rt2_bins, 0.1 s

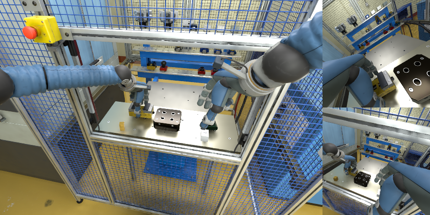R 613 -41 1222, -1 33 -94, 100 0 -1, 97, tips 27 13 198, 42 136 200, 11 137 200, -18 65 106. L 872 296 1000, 0 0 -100, -100 -3 0, 98, tips 26 -13 198, 41 -136 200, 11 -137 199, -19 -65 106. Camera 109 20 1607, 78 16 -60, 20 -98 0

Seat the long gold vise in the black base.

0 128 128 128 128 128 128 93 128 128 128 128 128 128 128 128 128 128 128 128 127 135 128 125 128 128 92 128 128 128 128 128 128 128 128 128 128 128 128
